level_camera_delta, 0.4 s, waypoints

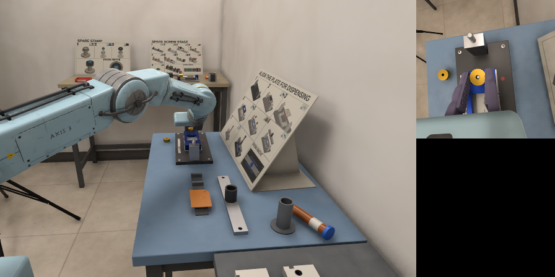R -43 375 998, -12 73 67, 98 0 18, 24. Camera 436, 1 39 92, 100 -2 0

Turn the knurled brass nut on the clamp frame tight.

R498500498500531500476
